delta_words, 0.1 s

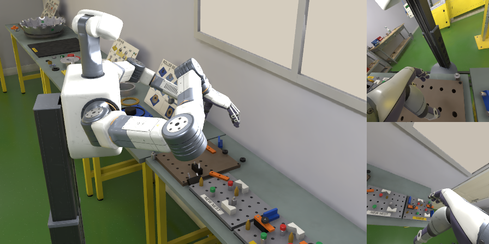R 114 672 1345, 0 100 0, 99 0 16, 96, tips 15 -12 123, 21 106 124, 4 106 125, -13 107 122, -28 104 102. L -49 1040 1860, -15 99 4, 42 2 91, 83, tips 15 3 124, 24 -96 126, 6 -96 125, -10 -40 66, -22 -39 59. Base. Camera 1126, 0 44 90, 100 1 0

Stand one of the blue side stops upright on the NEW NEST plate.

R right 0 L left 32 down 3 away 46 tipaway 1 cw 10 tipleft 2t500500500i500500500m500500500r500500500l500500500 B500500500
